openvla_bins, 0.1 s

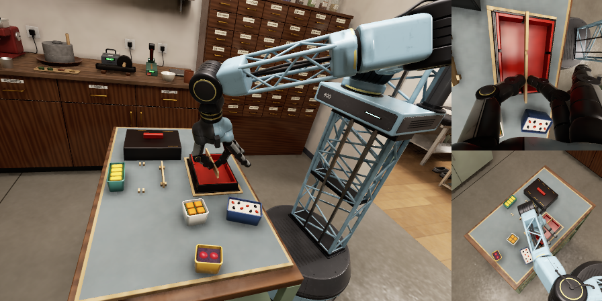R -37 39 757, 1 73 68, 96 -19 19, 0, tips 0 -14 175, 30 102 174, 0 9 178, -30 102 174. Camera 497, 16 -86 -49

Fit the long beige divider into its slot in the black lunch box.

128 128 128 127 127 130 1 128 128 128 128 128 128 128 128 128 128 128 128
